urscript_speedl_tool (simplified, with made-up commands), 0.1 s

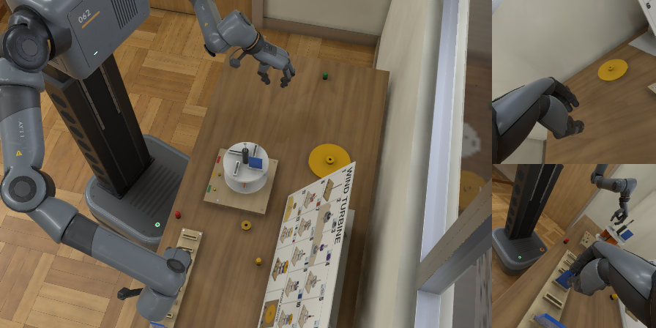R -207 1275 417, 3 99 12, 19 -12 97, 0, tips 17 40 123, 24 55 124, 6 54 124, -13 40 59. L 60 1182 950, 3 100 -1, -99 3 10, 28, tips 16 -24 124, 26 -69 124, 6 -69 124, -13 -40 66. Base. Camera 1337, -2 87 49, 100 2 0

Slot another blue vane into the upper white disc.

right: speedl(in_tool([-0.021, 0.061, -0.092, 0.00, -0.04, 0.34]), a=5)
right: rq_move(255)
right: set_thumb([0.000, 0.000, 0.000])
right: set_index([0.000, 0.000, 0.000])
right: set_middle([0.000, 0.000, 0.000])
right: set_ring([0.000, 0.000, 0.000])
left: speedl(in_tool([0.000, 0.000, 0.000, 0.00, 0.00, 0.00]), a=5)
left: rq_move(179)
left: set_thumb([0.000, 0.000, 0.000])
left: set_index([0.000, 0.000, 0.000])
left: set_middle([0.000, 0.000, 0.000])
left: set_ring([0.000, 0.000, 0.000])
set_base([0.000, 0.000, 0.00])
